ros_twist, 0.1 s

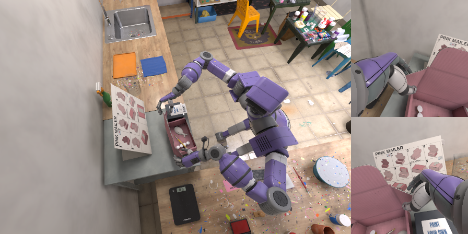R 598 -166 166, 27 65 -71, 92 -38 0, 39, tips 15 20 125, 21 74 125, 4 74 126, -12 75 122. L 577 104 166, 37 -60 -71, -85 -52 0, 40, tips 15 -19 124, 21 -74 125, 4 -74 125, -12 -75 121. Base. Camera 633 324 1065, -9 -44 -89, -97 25 -3

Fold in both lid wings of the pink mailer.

right_twist: {linear: {x: -0.015, y: 0.016, z: 0.001}, angular: {x: 0.00, y: 0.00, z: -0.09}}
right_gripper: {position: 0.035}
right_thumb: {thumb_x: -0.001, thumb_y: 0.043, thumb_z: 0.000}
right_index: {index_x: 0.001, index_y: -0.025, index_z: 0.000}
right_middle: {middle_x: 0.000, middle_y: -0.031, middle_z: 0.000}
right_ring: {ring_x: 0.000, ring_y: -0.041, ring_z: 0.000}
left_twist: {linear: {x: -0.010, y: 0.005, z: 0.001}, angular: {x: 0.00, y: 0.00, z: 0.08}}
left_gripper: {position: 0.037}
left_thumb: {thumb_x: -0.001, thumb_y: -0.022, thumb_z: 0.000}
left_index: {index_x: 0.000, index_y: 0.012, index_z: 0.001}
left_middle: {middle_x: 0.000, middle_y: 0.031, middle_z: 0.000}
left_ring: {ring_x: -0.002, ring_y: 0.031, ring_z: 0.002}
cmd_vel: {linear: {x: 0.000, y: 0.000}, angular: {z: 0.00}}
